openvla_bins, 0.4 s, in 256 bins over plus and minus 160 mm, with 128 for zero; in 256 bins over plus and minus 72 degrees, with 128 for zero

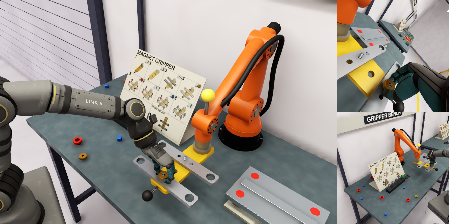R -15 186 783, -1 81 59, 76 39 -52, 20, tips 13 22 104, 17 56 106, 3 55 105. Base. Camera 782, 1 -80 -60

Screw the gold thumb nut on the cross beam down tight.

129 128 128 128 160 152 19 128 128 128 128 128 128 128 128 128 128 128 128
